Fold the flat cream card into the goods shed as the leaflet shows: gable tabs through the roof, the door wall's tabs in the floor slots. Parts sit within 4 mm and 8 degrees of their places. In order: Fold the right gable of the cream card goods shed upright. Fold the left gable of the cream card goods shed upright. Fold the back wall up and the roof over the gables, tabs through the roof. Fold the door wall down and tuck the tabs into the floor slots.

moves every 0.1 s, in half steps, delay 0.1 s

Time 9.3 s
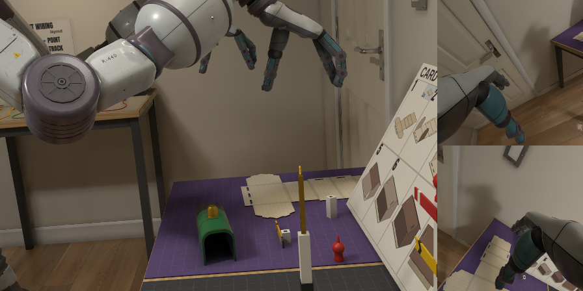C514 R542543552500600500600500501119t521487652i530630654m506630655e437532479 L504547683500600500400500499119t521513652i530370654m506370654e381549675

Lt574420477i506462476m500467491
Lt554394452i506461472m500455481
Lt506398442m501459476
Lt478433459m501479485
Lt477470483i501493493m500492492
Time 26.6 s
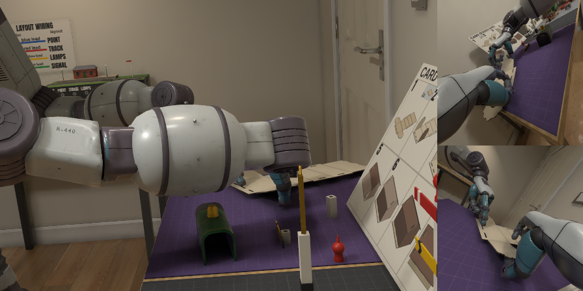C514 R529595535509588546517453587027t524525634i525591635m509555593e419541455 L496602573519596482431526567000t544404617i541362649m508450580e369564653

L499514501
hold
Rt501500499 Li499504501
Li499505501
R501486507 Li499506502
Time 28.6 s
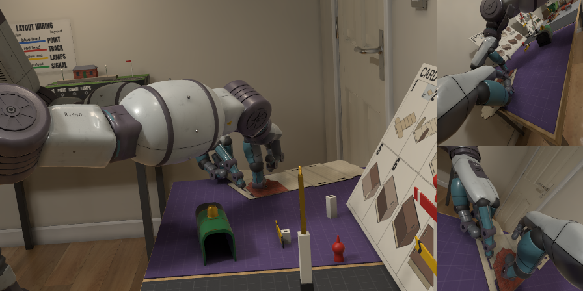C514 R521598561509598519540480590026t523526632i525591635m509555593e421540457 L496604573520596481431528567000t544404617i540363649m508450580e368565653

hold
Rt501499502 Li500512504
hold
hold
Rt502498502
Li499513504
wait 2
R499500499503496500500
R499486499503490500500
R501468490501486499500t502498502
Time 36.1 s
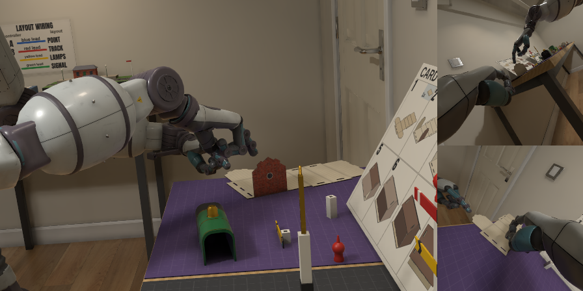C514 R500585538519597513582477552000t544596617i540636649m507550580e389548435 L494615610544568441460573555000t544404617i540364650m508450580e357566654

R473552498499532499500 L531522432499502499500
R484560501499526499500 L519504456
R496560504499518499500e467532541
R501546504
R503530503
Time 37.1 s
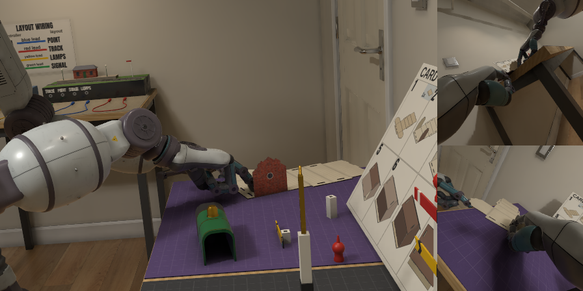C514 R496603538524597508592474530000t544596617i541639648m507550580e373561448 L499619599544565438463576554000t544404617i540364650m508450580e365568645

Ri499496502 L504414487518500513500e487468581
Ri499495502 L506418472521498516500
Ri499494502 L511424458523496517500
Ri500493503 L516432445524496518500
L516448436524494518500i501498499
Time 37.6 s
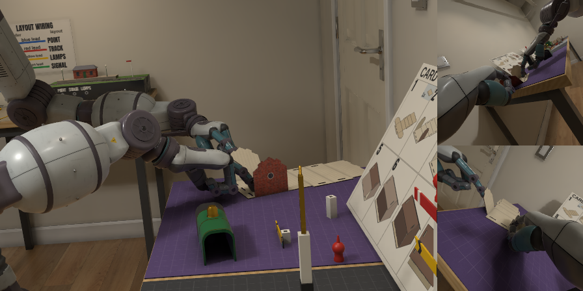C514 R496604538525596509592474530000t544596617i540640648m507550580e372562448 L500602596536578450455562564000t544404617i540365650m508450580e364560665

Ri500492503 L516468434524492518500
Ri499492503 L513488436521492518500i501497499
L516502442521494518500
Ri499491503 L516514453520496517500
L514524469517496514500
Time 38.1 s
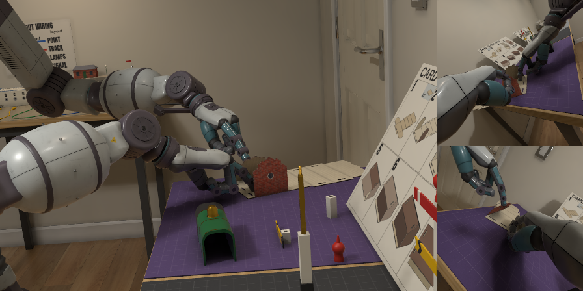C514 R496603538525596509592473530000t544596617i540639649m507550580e372562449 L503594580523593472441537572000t544404617i540363649m508450580e378554668

Ri499490504 L510530479513498510500
L504532487508500506500
Ri499490504 L503526492i499501500
L501516499
hold
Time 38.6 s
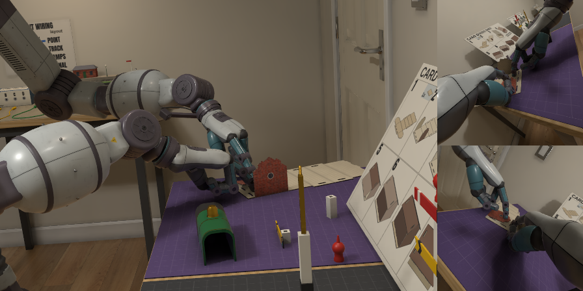C514 R496603538525596509592473530000t544596617i540638649m507550580e372562449 L504601576516597481438525574000t544404617i541362649m508450580e384556662

Li500502501
Ri499490503 L501504499
Ri499489503 Li500503501
hold
Ri499489504 Li500503501
Ri499489504
R499510499 Li499504502
Ri499488504
hold
L500498503
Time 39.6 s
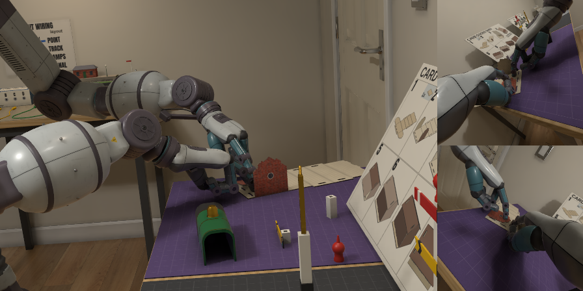C514 R496603538525596509592473529000t544596617i540637649m507550580e372562449 L505601575517597480438526574000t544404617i540363649m508450580e383556662

Ri499488504 L499486507501500501500
L497472514499500499500
L493458524496500496500i500502501e483492523
L486460537493500493500
L481466547492500491500i501500500
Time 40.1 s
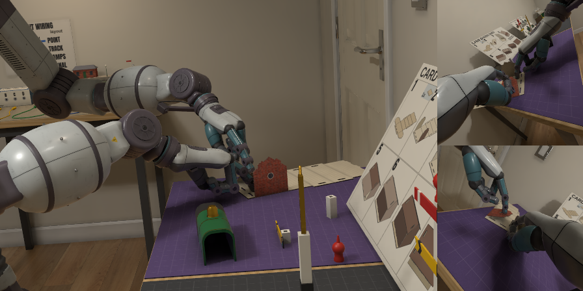C514 R496603538525596509592473529000t544596617i541636650m507550580e372562449 L503595578519596479439528574000t544404617i539366651m508450580e382555665

L477482556489498491500i501498499
L474502565486496489500
Ri498488503 L476514558487494490500i500498499
L487512532
L497504508
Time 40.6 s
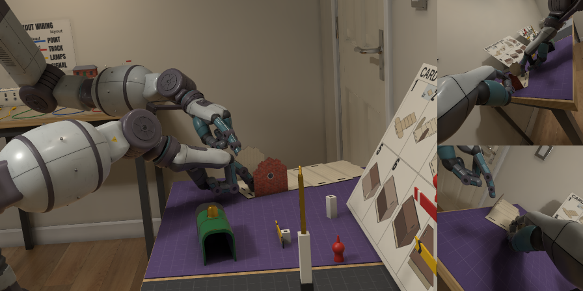C514 R496603538525596509592473529000t544596617i540636650m507550580e372562448 L498592592527591470439540568000t544404617i540365650m508450580e369551676

hold
hold
hold
hold
hold
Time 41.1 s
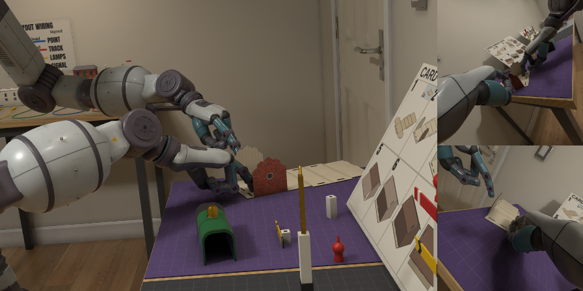C514 R496603538525596509592473530000t544596617i540635650m507550580e372561449 L498593592527591470439541568000t544404617i540364650m508450580e368551676

L503502500
Ri499490504
hold
hold
R500506500497502506500i499491503 L531512523493492493500
R504496504 L563526544485486484500
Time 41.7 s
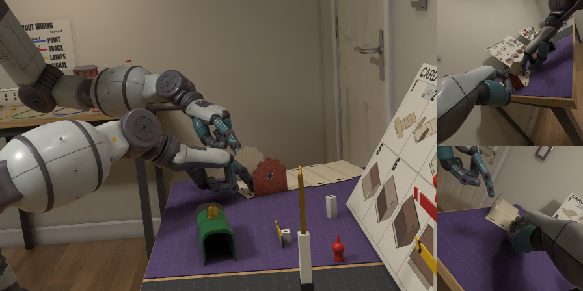C514 R496603538525596509592473530000t544596617i540635650m507550580e372561448 L498593592527591470439541568000t544404617i540364650m508450580e368551676

R513484521497502503500 L582540551480482480500e507528456
R520476543499500499500i499494502 L588540543482482479500e514540432
R525490557501500493500i499497501 L590546531482482479500e524552403
R524514555503500492500i501507498 L595550524482484476500
R515528535i501509497 L595558519482484476500
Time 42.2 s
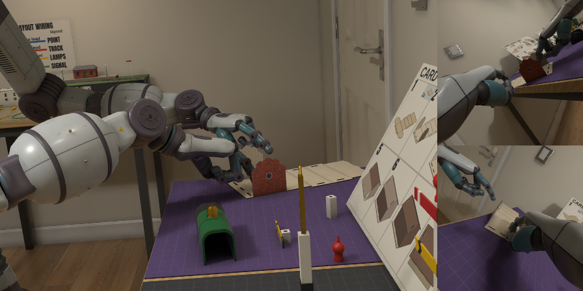C514 R500599545527596509592472529000t544596617i539627653m507550580e376563455 L518600602545581462439559553000t544404617i540364650m508450580e371559664

R508524514500500497500 L590564515485482476500
R503522500 L572584505487484479500
R497524500 L551602486490486484500
L543580452494490489500
R499514499i500499500 L543538427496496493500
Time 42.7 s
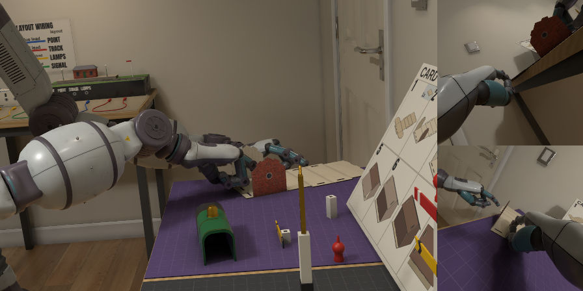C514 R502604550530595510591468528000t544596617i540637649m507550580e376566461 L539618604564564457447577536000t544404617i540364650m508450580e388566629

Ri501497501 L536492445501502499500
L520466483504506504500e506494520
Ri500496502 L506448509504510504500e488498548
Ri499495502 L499440510503512506500e488496554
L499440507503512506500e491494551
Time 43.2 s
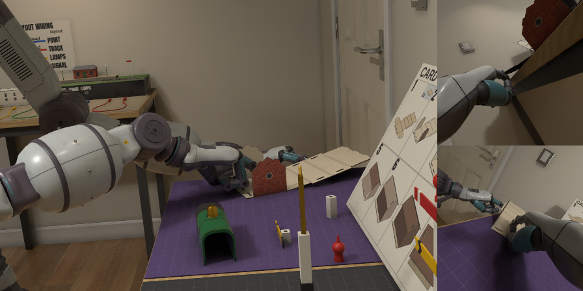C514 R502605549531594510590467528000t544596617i541639648m507550580e375566461 L546616594564563456449578537000t544404617i540364650m508450580e396564624

Ri500493502 L500436503501512504500i500499500e497490551
L490442499501516504500
Ri500493503 L480444497504518504500
Ri500493503 L477442494504518504500
L475442491506518506500i500499499
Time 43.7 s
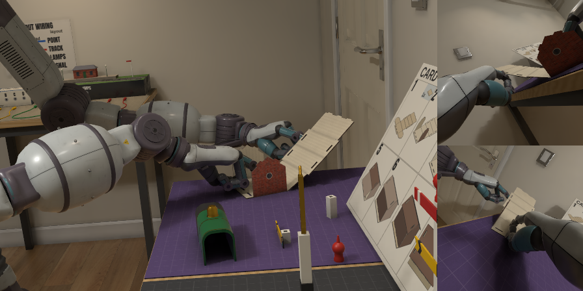C514 R502605550531594510590467528000t544596617i540639648m507550580e375566461 L543600595555567451451574545000t544404617i540364650m508450580e394562638

Ri500492503 L462436481508524509500
L448434470511532511500
Ri500491503 L437452462513536513500e505464571
L437480459516536513500
Ri499491503 L448502462517536511500i501500500
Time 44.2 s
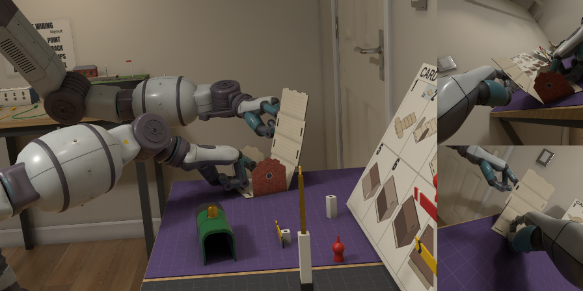C514 R502605550531594510590467528000t544596617i540638649m507550580e375566461 L531586589539575447457566562000t544404617i540363649m508450580e393556654

L465506464517536511500
Ri499490504 L480502474516530510500
L493498484516522507500
L497498492516516507500t501500500i499501500
L499494493516516507500
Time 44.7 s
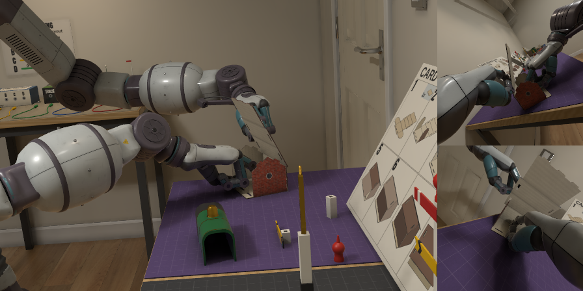C514 R503605550532594510590467528000t544596617i540637649m507550580e375566461 L522586582519585451471552580000t544404617i541363649m508450580e400549659

Ri500490503 L499490493521518507500
L494488491528518509500t501501500i500500501
L493486490535514510500i501501501
L489490491535508510500i502500500
L489498494525504506500i502500500
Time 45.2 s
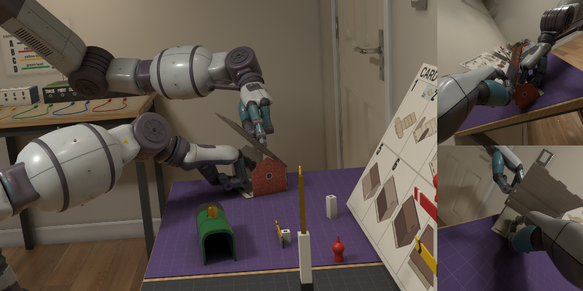C514 R503604550532594510590467528000t544596617i540636650m507550580e375566461 L520585581508593465479536591000t545404617i539364650m508450580e410541662

L487510496513502501500t500499500
L490514496i504501500
L494512497i505502501
L497510494504504501500i505504501
Li506504502
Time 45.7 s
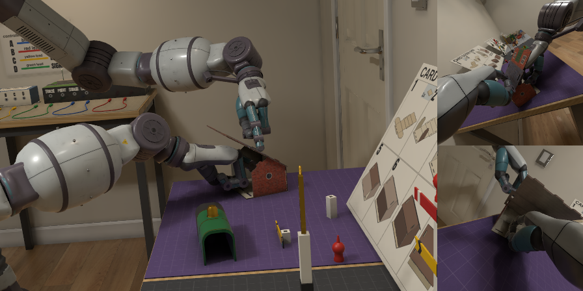C514 R502605550532594510590466528000t544596617i540636650m507550580e374566461 L518584581505597478479523595000t545404617i537361648m508450580e412538663

Li506505502
R501506501 L496510496i507505502
R504498501
R500490500 Li507505501
R493486496 Li507506501
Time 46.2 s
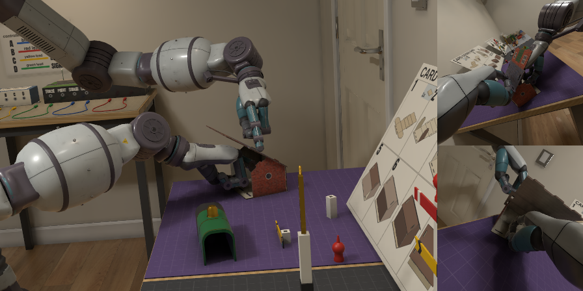C514 R502604550532594510590467528000t544596617i540635650m507550580e375566461 L518584581505597477479523595000t545404617i538362649m508450580e412538663

R468486490i500497501 L500506497i505507502
R432486477i500498501e454496459 L504500496
R403490467i500506498e427494446 L510494496
R394490464i500508497 L513490496i500505502
R398486466 L514494511501504499500
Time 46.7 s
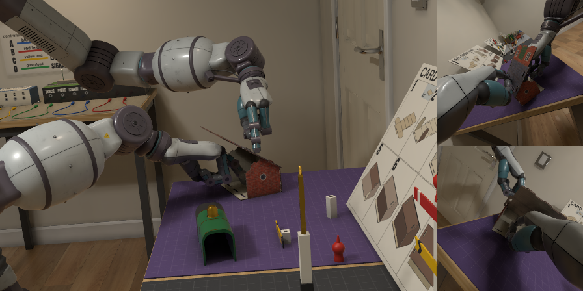C514 R493601547530595509591469528000t544596617i540628652m507550580e367565454 L518584580504598478480522596000t545404617i545365650m508450580e414538663

R407476466 L513506538501506499500i496497499
R428456473500500500500 L507516547501506501500i495495499
R459426487e485484467 L501516527500504500500
R484406496501500499500e516488479 L499512504500502500500i498498499
R496398496e530490485
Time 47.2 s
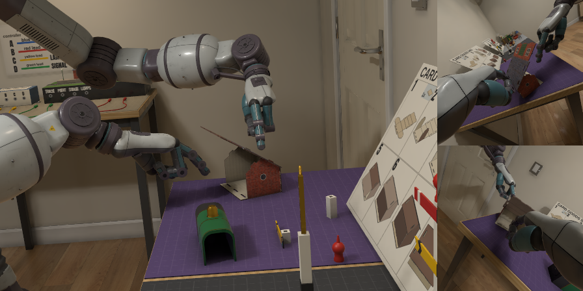C514 R470590539531595510590468528000t544596617i540636649m507550580e351562443 L521584587504598479485521596000t545404617i541364650m508450580e415536663

R504400493500500500500e537490489
R517398497500502497500e552490496
R540416506e569496510 L499504501
R569446519
R597464527
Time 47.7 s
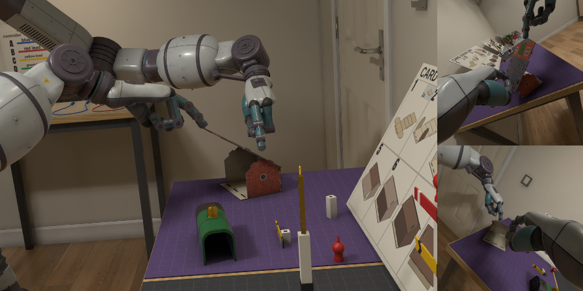C514 R472567538533594510590465527000t544596617i540636649m507550580e362560441 L521584586504598479485521597000t545404617i540364649m508450580e415536663

R612470530
R609472530
R605474529
R602474529e588482543
R602476529e586478541
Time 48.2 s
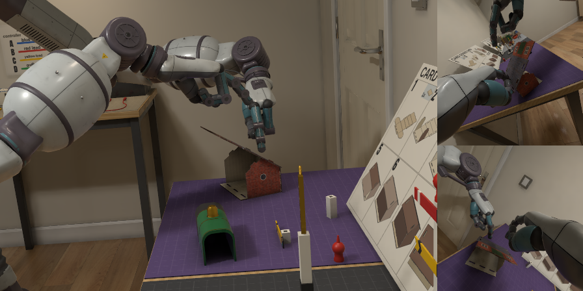C514 R500557545532594510590466527000t544596617i540636649m507550580e387559454 L521585586504598480485521597000t545404617i540364649m508450580e415536663

R581480522e564482533
R541494510
hold
hold
hold
